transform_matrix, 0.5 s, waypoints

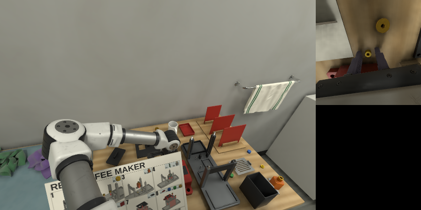R 623 -161 14, 0 0 -100, 99 12 0, 32. Base. Camera 256 -21 680, 80 -19 -57, -23 -97 0
matrix: -0.119 0.993 0.001 0.623 0.993 0.119 -0.005 -0.161 -0.005 0.001 -1.000 0.014; gripper: 0.032
base: 0.000 0.000 0.000

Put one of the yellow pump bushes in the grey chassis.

matrix: -0.118 0.993 -0.013 0.622 0.993 0.118 -0.001 -0.161 0.000 -0.013 -1.000 0.014; gripper: 0.000
base: -0.001 0.000 0.000
